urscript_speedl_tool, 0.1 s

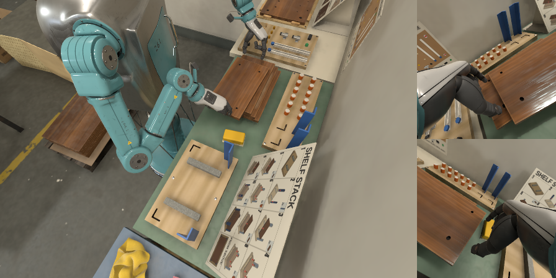R -2 688 472, 11 97 22, 89 0 -45, 47, tips 15 4 124, 15 89 125, 6 44 74. L 158 683 764, -12 97 -22, -87 0 49, 46, tips 15 -5 125, 15 -89 126, 6 -44 74. Base. Camera 808, -6 89 45, 100 6 0

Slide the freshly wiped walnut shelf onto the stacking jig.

speedl(in_tool([0.003, -0.023, 0.017, -0.04, 0.01, 0.13]), a=5) # right
rq_move(129) # right
set_thumb([0.000, 0.000, 0.000]) # right
set_index([0.000, 0.000, 0.000]) # right
set_middle([0.000, 0.000, 0.000]) # right
speedl(in_tool([-0.007, 0.000, 0.005, -0.03, 0.03, 0.02]), a=5) # left
rq_move(131) # left
set_thumb([0.000, 0.000, 0.000]) # left
set_index([0.000, 0.000, 0.000]) # left
set_middle([0.000, 0.000, 0.000]) # left
set_base([0.000, 0.000, 0.00])
